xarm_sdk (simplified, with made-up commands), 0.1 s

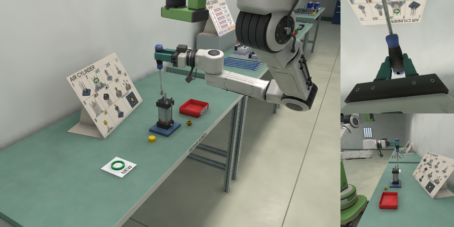R 840 -104 356, 89 45 2, -44 89 -14, 33. Base. Camera -52 676 684, 65 -61 -45, -68 -73 1
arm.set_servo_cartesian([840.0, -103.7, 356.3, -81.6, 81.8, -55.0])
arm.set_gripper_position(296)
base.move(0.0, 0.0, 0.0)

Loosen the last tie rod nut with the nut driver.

arm.set_servo_cartesian([842.6, -102.1, 355.9, -80.6, 80.2, -63.1])
arm.set_gripper_position(5)
base.move(0.0, 0.1, 0.0)
